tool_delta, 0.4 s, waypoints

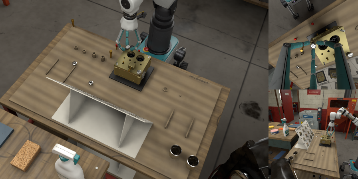R 41 1126 1012, 0 100 0, 10 0 -100, 27, tips 0 -20 199, 17 10 199, -17 10 199. Base. Camera 1250, 5 83 56, 100 -7 0

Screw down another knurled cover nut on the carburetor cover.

R500500501500501375502t500500500i501500500m499500500 B500500500
